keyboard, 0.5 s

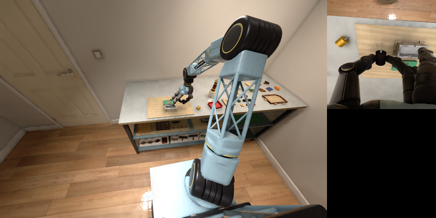R 185 694 720, -2 100 0, -99 -2 -12, 23, tips 0 -27 176, 30 104 172, 0 20 178, -30 106 171. Camera 804, 0 75 67, 100 0 0

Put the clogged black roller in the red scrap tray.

> d121 w13 x15 index 0 -7 4
